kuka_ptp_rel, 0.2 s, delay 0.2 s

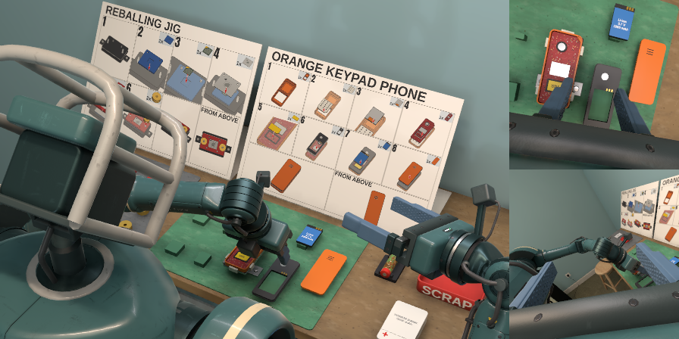R joints 21 40 28 118 -57 88 -9, 364 -255 359, 24 97 -7, 90 -25 -35, 110. L joints 65 12 -76 97 -138 95 77, 487 -14 63, 41 0 -91, 1 -100 1, 58. Torso joints 380. Camera -431 -522 1105, 67 39 -63, 49 -87 -1

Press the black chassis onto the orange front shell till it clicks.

R: PTP_REL {A1 -0.04, A2 -0.01, A3 0.06, A4 -0.07, A5 0.03, A6 0.06, A7 -0.06}
L: PTP_REL {A1 -0.06, A2 -0.43, A3 -0.16, A4 -0.66, A5 -0.18, A6 -0.27, A7 -0.06}
